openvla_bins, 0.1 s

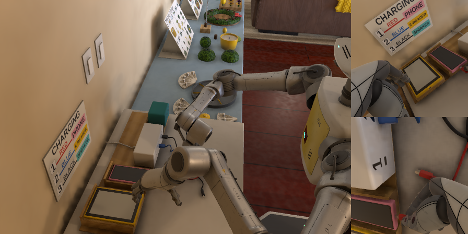R -62 225 1239, -74 50 -46, 3 70 72, 0, tips 18 49 134, 17 68 135, 7 48 67, -11 47 60. L -48 238 981, 9 74 67, 96 11 -25, 104, tips 9 10 133, 25 -112 135, 7 -113 135, -11 -113 131. Base. Camera 1805, 2 -78 -63

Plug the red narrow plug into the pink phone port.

126 128 129 128 128 128 0 128 128 128 128 128 128 128 128 128 128 128 128 128 128 128 128 128 128 255 128 128 128 128 128 128 128 128 128 128 128 128 128 128 128
